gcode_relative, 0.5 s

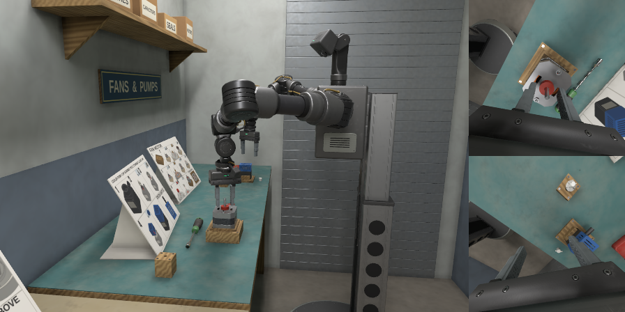R 482 -399 986, 0 0 -100, 84 -55 1, 84. L 448 314 929, 0 0 -100, 89 45 0, 42. Base. Camera 144 1563 1344, 21 -96 -19, -98 -21 0

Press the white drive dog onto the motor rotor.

T1 G91 G1 X-27.8 Y-65.0 Z-20.5 A0.2 B0.0 C46.7 S46.9
T2 G91 G1 X-33.8 Y42.0 Z80.3 A0.2 B0.2 C4.5 S41.8
